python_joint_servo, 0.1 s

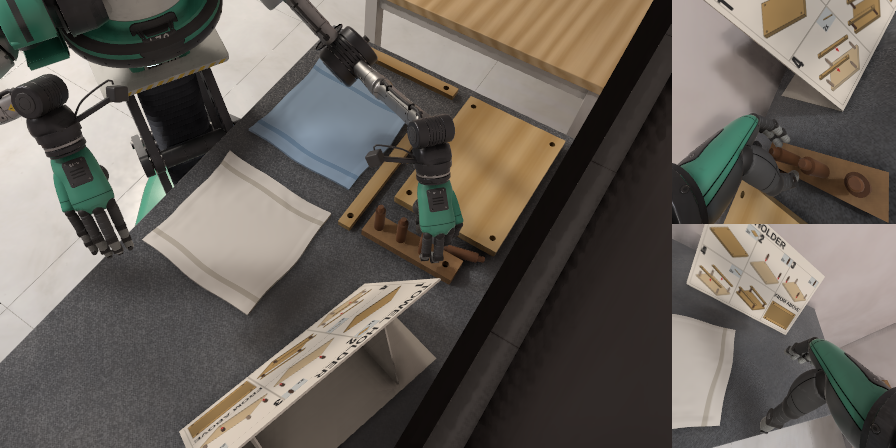R joints 70 62 -44 131 61 -95 56, 456 -198 213, 0 0 -100, 100 0 0, 96, tips 15 -12 123, 21 106 124, 4 106 125, -13 107 122, -28 104 102. L joints 51 26 -13 73 38 -76 -12, 662 292 60, 0 0 -100, -96 29 0, 44, tips 15 -17 124, 24 -76 125, 7 -76 125, -10 -40 66, -22 -39 60. Torso joints 229. Base. Camera 1093 -113 1077, -46 23 -86, 46 89 0
right.servo_j([1.226, 1.090, -0.767, 2.290, 1.068, -1.659, 0.978])
right.gripper.move(0.096)
right.move_thumb(0.015, -0.012, 0.123)
right.move_index(0.021, 0.106, 0.124)
right.move_middle(0.004, 0.106, 0.125)
right.move_ring(-0.013, 0.107, 0.122)
right.move_little(-0.028, 0.104, 0.102)
left.servo_j([0.895, 0.453, -0.221, 1.280, 0.661, -1.333, -0.212])
left.gripper.move(0.044)
left.move_thumb(0.015, -0.017, 0.124)
left.move_index(0.024, -0.076, 0.125)
left.move_middle(0.007, -0.076, 0.125)
left.move_ring(-0.010, -0.040, 0.066)
left.move_little(-0.022, -0.039, 0.060)
torso.move(0.229)
base.move(0.000, 0.000, 0.000)

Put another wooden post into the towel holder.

left.servo_j([0.893, 0.452, -0.222, 1.279, 0.660, -1.330, -0.213])
left.gripper.move(0.041)
left.move_thumb(0.015, -0.020, 0.124)
left.move_index(0.024, -0.073, 0.125)
left.move_middle(0.007, -0.074, 0.125)
left.move_ring(-0.010, -0.041, 0.066)
left.move_little(-0.021, -0.039, 0.060)
